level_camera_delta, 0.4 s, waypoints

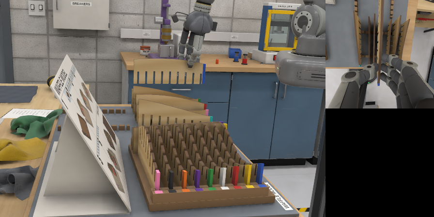R 109 197 1381, -16 99 6, -16 -8 98, 0, tips 0 -13 175, 30 10 178, 0 10 178, -30 10 177. Base. Camera 428, 1 27 96, 100 -5 0

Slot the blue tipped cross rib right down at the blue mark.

R514496352500498501501t500527485i500485493m500485493r500486494
